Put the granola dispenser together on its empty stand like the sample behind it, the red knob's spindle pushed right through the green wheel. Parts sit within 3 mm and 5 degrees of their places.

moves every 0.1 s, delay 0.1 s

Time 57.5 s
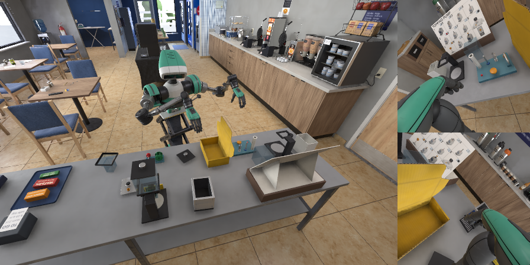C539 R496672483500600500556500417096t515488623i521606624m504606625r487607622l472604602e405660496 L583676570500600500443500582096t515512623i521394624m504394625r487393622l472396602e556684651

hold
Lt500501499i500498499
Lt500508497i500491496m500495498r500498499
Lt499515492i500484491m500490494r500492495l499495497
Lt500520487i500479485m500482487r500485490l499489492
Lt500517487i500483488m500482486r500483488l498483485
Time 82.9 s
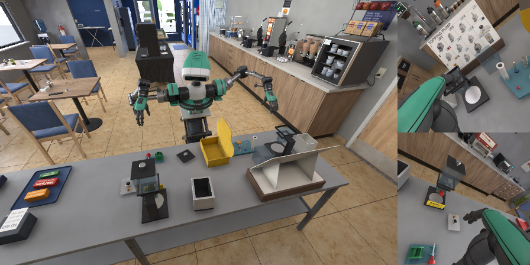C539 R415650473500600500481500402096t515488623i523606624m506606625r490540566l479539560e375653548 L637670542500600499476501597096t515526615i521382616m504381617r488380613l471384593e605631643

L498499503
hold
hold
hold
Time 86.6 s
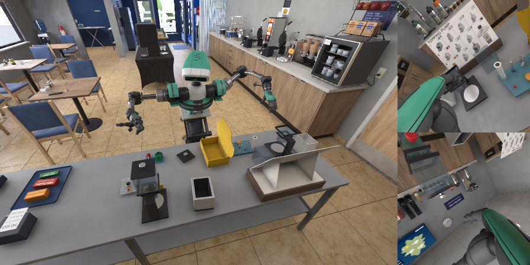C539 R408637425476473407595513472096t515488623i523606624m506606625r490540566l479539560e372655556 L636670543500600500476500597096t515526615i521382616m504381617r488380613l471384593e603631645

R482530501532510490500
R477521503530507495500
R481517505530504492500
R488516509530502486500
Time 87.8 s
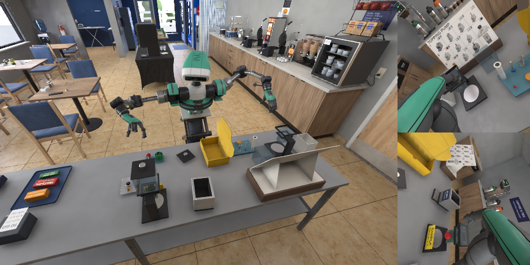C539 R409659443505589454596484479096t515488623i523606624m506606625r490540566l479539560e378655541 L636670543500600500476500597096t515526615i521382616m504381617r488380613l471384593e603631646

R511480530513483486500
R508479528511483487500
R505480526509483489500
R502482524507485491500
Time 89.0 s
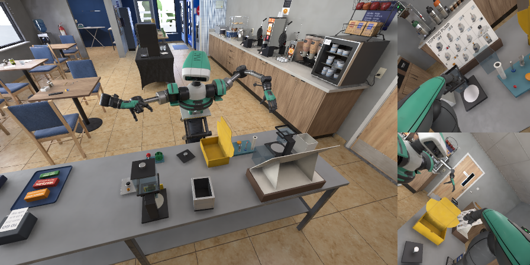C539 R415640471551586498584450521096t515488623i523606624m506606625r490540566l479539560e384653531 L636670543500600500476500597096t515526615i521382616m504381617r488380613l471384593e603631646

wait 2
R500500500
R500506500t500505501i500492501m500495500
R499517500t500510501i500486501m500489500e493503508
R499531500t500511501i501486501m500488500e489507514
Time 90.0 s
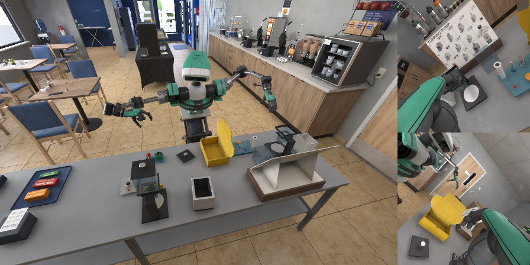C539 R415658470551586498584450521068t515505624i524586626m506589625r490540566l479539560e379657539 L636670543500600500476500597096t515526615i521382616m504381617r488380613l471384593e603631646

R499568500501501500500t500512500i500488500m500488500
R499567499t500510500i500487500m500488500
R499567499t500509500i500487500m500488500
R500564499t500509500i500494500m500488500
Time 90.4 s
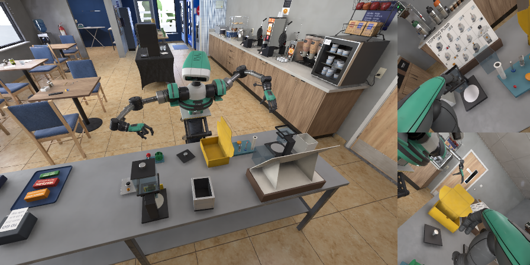C539 R415686471551586499584450520038t515519624i524571626m506574625r490540566l479539560e376661544 L636670543500600500476500597096t515526615i521382616m504381617r488380613l471384593e603631646

R499559499t500510500i500494500m500495500
R498549499t500509500m500495500
R499535499t501508498i499493498m500495498
R500521499t499500500i500499500m500498500
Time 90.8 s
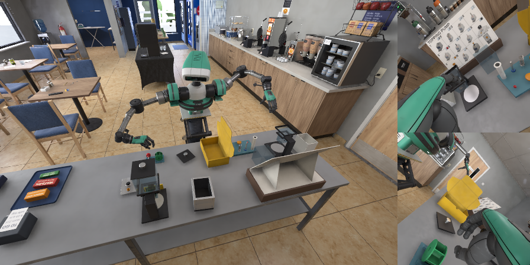C539 R414710470552586499584450520017t515530625i524562626m506564626r490540566l479539560e378666542 L636670543500600500476500597096t515526615i521382616m504381617r488380613l471384593e603631645

R500509500t500504499i500498499m500498499
Rt501515495i499493498m500493497r500501498l500500498
R500499500t500499500i500501500m501500500r500500501l501500500
Rt500505498i499498499m500497499r500500499l500500499
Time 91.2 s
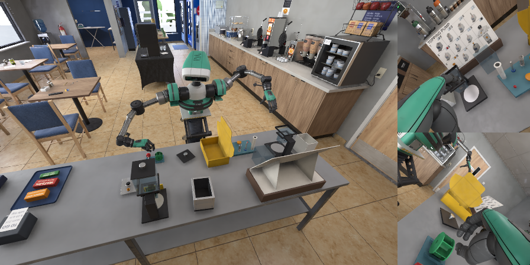C539 R414716470551586498584450520005t516538623i523557624m506558624r490540565l479539559e379668541 L636670543500600500476500597096t515526615i521382616m504381617r488380613l471384593e603631646

Rt499492503i501505501m500504502r500500501l500500501
hold
R500499500
hold
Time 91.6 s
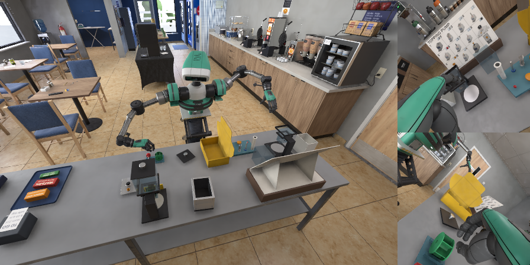C539 R414716470551586498584450520008t515536624i524559625m506559625r490540566l478539559e379668541 L636670543500600500476500597096t515526615i521382616m504381617r488380613l471384593e603631646

R500499500
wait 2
R504509501
R509518502
R512523503
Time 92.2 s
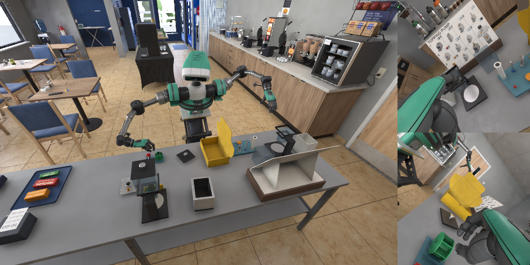C539 R415716470551586498584450520011t515534624i524560625m506560625r490540566l478539560e379668541 L636670543500600500476500597096t515526615i521382616m504381617r488380613l471384593e603631645

R511521502
R508516502
R506512502
R504509501
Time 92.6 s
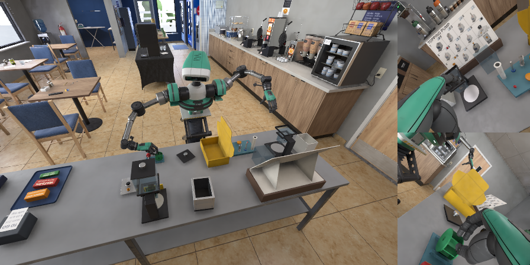C539 R419725471551586499584450520011t515534624i524560625m506560625r490540566l478539560e380670540 L636670543500600500476500597096t515526615i521382616m504381617r488380613l471384593e603631645

R504508501
hold
hold
R500500500
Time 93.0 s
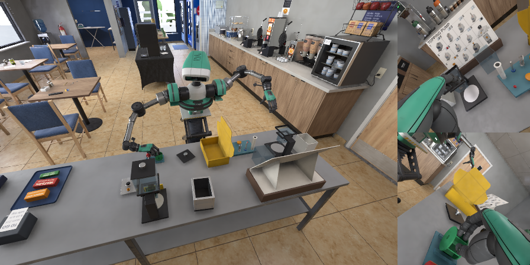C539 R420728471551586498584450520011t515534624i524560625m506560625r490540566l478539560e380672540 L636670543500600500476500597096t515526615i521382616m504381617r488380613l471384593e603631645

Rt500505500i500497500m500496500
hold
Rt500505500i500496500m500496500
Rt500505500i500496500m500496500
Rt500504500i500496500m500496500
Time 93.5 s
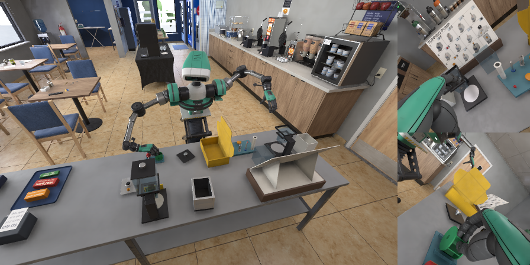C539 R420728471551586498584450520003t515538624i524557625m506557625r490540566l478539560e380672540 L636670543500600500476500597096t515526615i521382616m504381617r488380613l471384593e603631646

Rt500504500i500496500m500495500
Rt500504499i499500500m500499499
Rt501508497i499498499m500498498r500500498l501500498
Rt501510496m500497497r500500497
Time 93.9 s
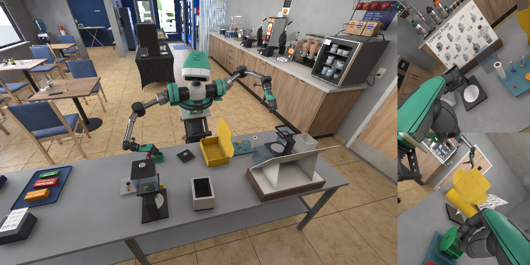C539 R420728471551586498584450520000t515540625i524554626m506554626r490540566l478539560e380672540 L636670543500600500476500597096t515526615i521382616m504381617r488380613l471384593e603631646

Ri499495499m500495498l501500497
Ri499495498r500500497
R501494500r500500497l501500497
R501485500
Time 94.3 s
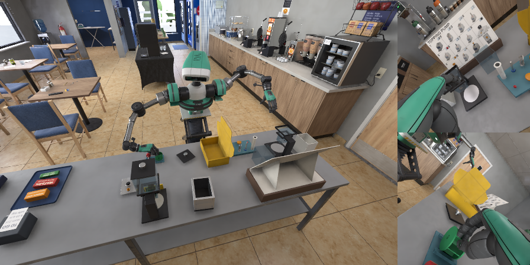C539 R420728471551586498584450520000t515541624i524555626m507555625r490540563l479539557e380672540 L636670543500600500476500597096t515526615i521382616m504381617r488380613l471384593e603631645

R501476499t501509497i499497499r500500497l500500498
R502470499l500500498
R507466495500501501500
R515462490500504503500i499496499r500501498l500501498e497487501
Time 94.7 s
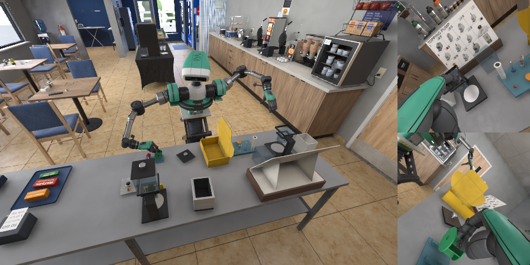C539 R421720471551586498584450520000t515541624i524555625m507554625r490540559l479539554e378669542 L636670543500600500476500597096t515526615i521382616m504381617r488380613l471384593e603631645

R523458484500506505500e498485501
R529452479500508506500e501489496
R533449476500509507500r500501499l500501499
R535447473500509507500
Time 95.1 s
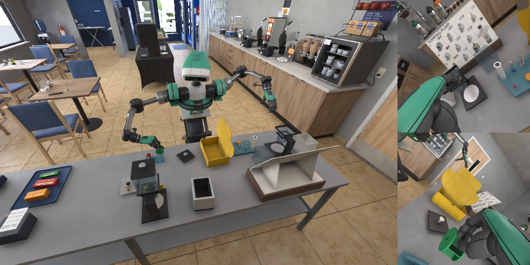C539 R429703465545589495589456514000t515541624i524555626m507554625r490541557l479540552e378664541 L636670543500600500476500597096t515526615i521382616m504381617r488380613l471384593e603631645

R536448473499509507500
R536447474499509507500r499501499l500501499
R536447475500509507500
R535448476500509507500
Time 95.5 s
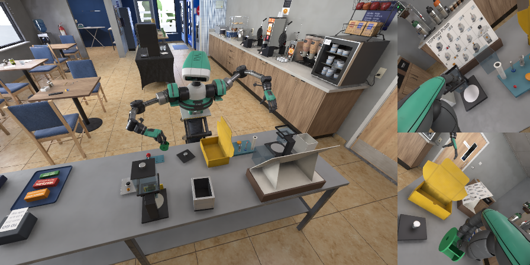C539 R443682454534593490594466502000t515541624i524555626m507554625r490542557l478541551e383662533 L636670543500600500476500597096t515526615i521382616m504381617r488380613l471384593e603631645

R535449476500509507500e529480470
R534447476499509507500e534473469
R534446475499509508500e541466469
R535446475500509508500
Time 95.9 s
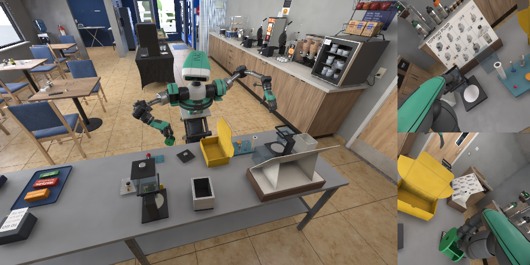C539 R457661443524596487596475490000t515541624i524555626m507554625r490542556l478542551e396654519 L636670543500600500476500597096t515526615i521382616m504381617r488380613l471384593e603631646

R533449476500508507500
R530455478499507506500
R523466483499506506500
R516476488499505504500
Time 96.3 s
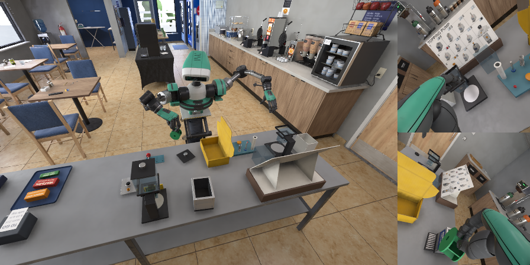C539 R470640433513598485597484479000t515541624i524555626m507554625r490542556l478542551e417639510 L636670543500600500476500597096t515526615i521382616m504381617r488380613l471384593e603631645

R509486493499503503500
R503494497
hold
hold
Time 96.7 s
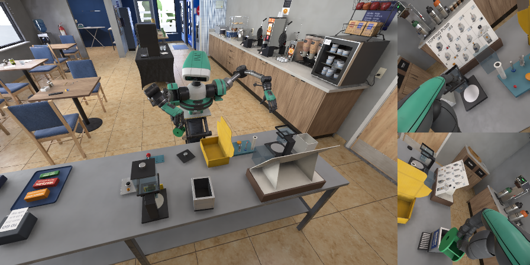C539 R475633430507598484596489475000t515541624i524555626m507554625r490542556l478542551e428631509 L636670543500600500476500597096t515526615i521382616m504381617r488380613l471384593e603631646

hold
hold
hold
B500503502
B499509505
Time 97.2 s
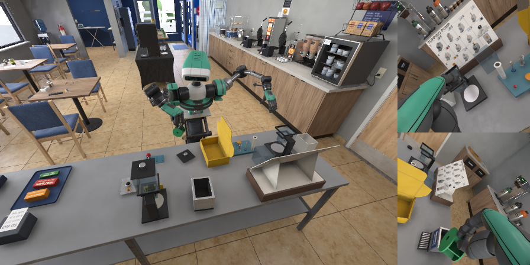C539 R474633430507598484596489475000t515541624i524555626m507554625r490542556l478542551e428631509 L636670543500600500476500597096t515526615i521382616m504381617r488380613l471384593e603631646

B499515509
L503501502500500500500 B499521513
B498527517
B497534521
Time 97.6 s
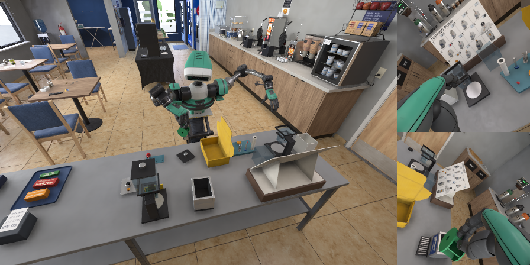C539 R483633431508598484597488477000t515541624i524555626m507554625r490542556l478542551e435631509 L642670548500600500473500596096t515526615i521382616m504381617r488380613l471384593e607631650

B497539524
Rt500508498m499495498r500501500 B497543527
B496547529
B495552532
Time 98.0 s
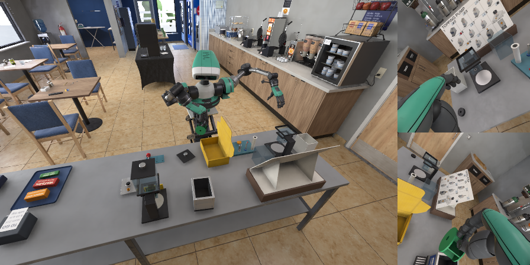C539 R509633436509598485598489484000t515541624i524555626m507554625r490542556l478542550e456631510 L660670563500600500467500594096t515526615i521382616m504381617r488380613l471384593e618631662

B495555534
B495558536
B495560537
L500500500 B494561538
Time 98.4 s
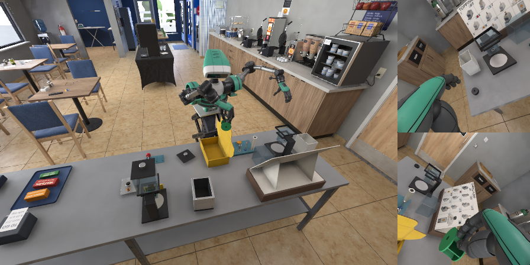C539 R546633446510598485599489493000t515541625i524555626m506554626r490543556l478542550e486631515 L684670587500600500458500591096t515526615i521382616m504381617r488380613l471384593e632631681

B494561538
B494562538
B495561537
B495559537
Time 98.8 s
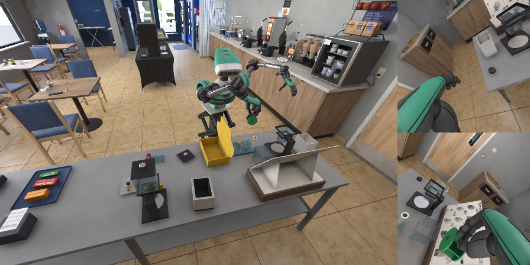C539 R586633461512598487599489504000t515541625i524555626m506554626r490543556l478542550e519631523 L708670616500600500449500586096t515526615i521382616m504381617r488380613l471384593e647631704

B495557536
B495555534
B495551531
B496547529
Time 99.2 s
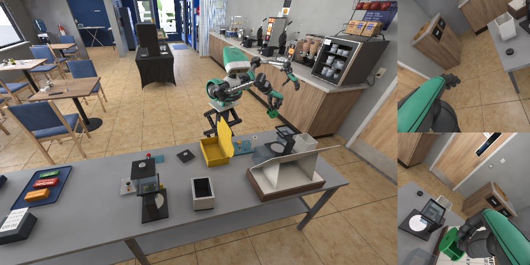C539 R623633479513598488598489514000t515541625i524555626m506554626r490543556l478542550e549631534 L728670646500600500440500580096t515526615i521382616m504381617r488380613l471384593e658631728

B496542526
B497537523
B498532520
B499527517
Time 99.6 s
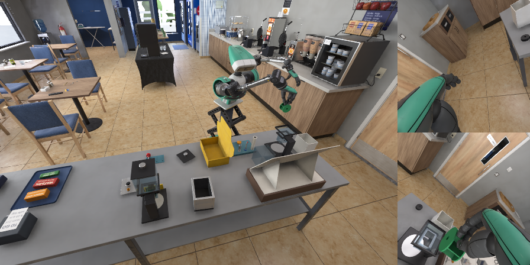C539 R648633496514598489597489521000t515541625i524555626m506554626r490543556l478542550e571631545 L741670670500600500434500575096t515526615i521382616m504381617r488380613l471384593e664631746

B499520512
B499514508
B499507504
hold
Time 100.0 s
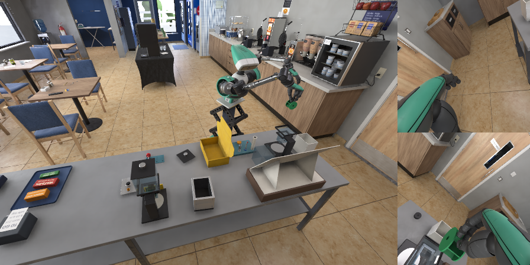C539 R661633505514598489596489525000t515541625i524555626m506554626r490543556l478542550e581631550 L746670682500600500432500573096t515526615i521382616m504381617r488380613l471384593e667631755

hold
L499499499
hold
hold
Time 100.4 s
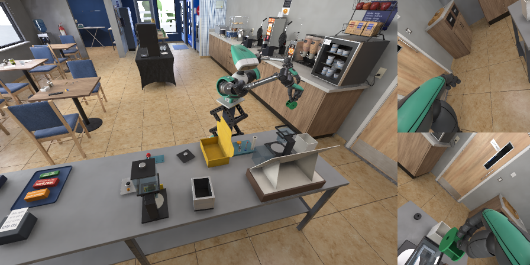C539 R661633504514598490596489525000t515541625i524555626m506554626r490543556l478542550e582631551 L746670682500600500431500573096t515526615i521382616m504381617r488380613l471384593e667631755

hold
hold
hold
hold
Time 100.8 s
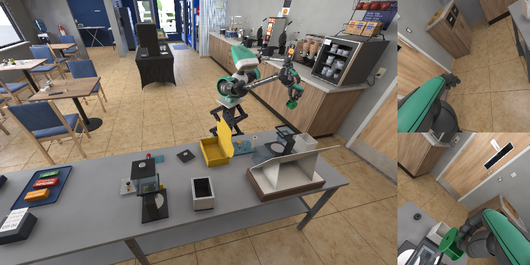C539 R661633505514598489596489525000t515541625i524555626m506554626r490543556l478542550e582631551 L746670683500600500431500573096t515526615i521382616m504381617r488380613l471384593e667631755

hold
R502509499
R503521496
R504535492
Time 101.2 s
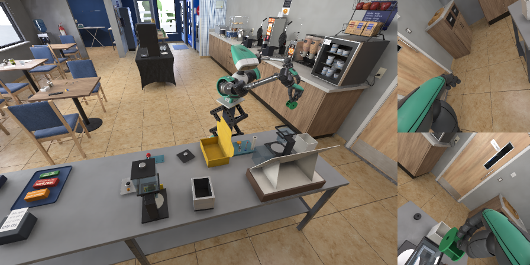C539 R661634505514598489596489525000t515541625i524555626m506554626r490543556l478542550e581632550 L746670683500600500431500573096t515526615i521382616m504381617r488380613l471384593e667631755

R506545490
R507554489
R507557489
R505553490e492524494
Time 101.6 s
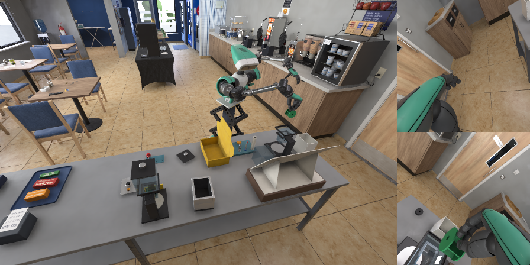C539 R663652501514598489596489525000t515541625i524555626m506554626r490543556l478542550e578642546 L746670682500600500431500573096t515526615i521382616m504381617r488380613l471384593e667631755

R502545492
R501532495
R500521498
R500510499
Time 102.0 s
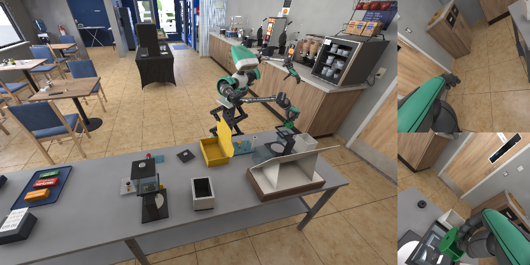C539 R665671498514598490596489525000t515541625i524555626m506554626r490543556l478542550e575651544 L746670682500600500431500573096t515526615i521382616m504381617r488380613l471384593e667631755

hold
hold
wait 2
R500505501501497500500
R500511502502495500500
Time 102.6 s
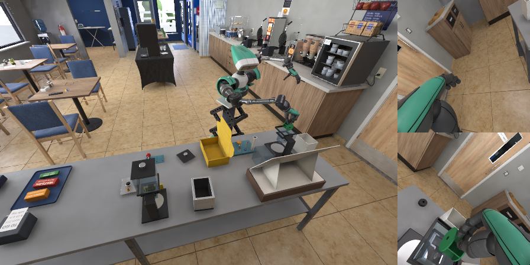C539 R665674497514598489596489525000t515541625i524555626m506554626r490543556l478542550e575653544 L746670682500600500431500573096t515526615i521382616m504381617r488380613l471384593e667631755

R499517501502496501500
R499519500
R499520500
R499520500
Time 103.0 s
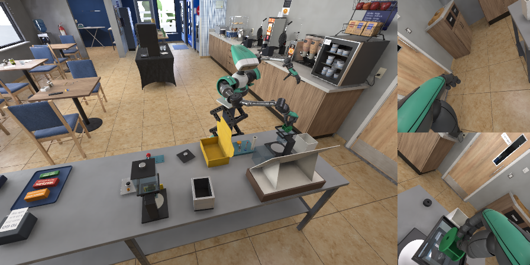C539 R665680498514599492595489530000t515541625i524555626m506554626r490543556l478542550e576655544 L746670682500600500431500573096t515526615i521382616m504381617r488380613l471384593e667631755

R499520500
R499521500
R499522500
R499523499
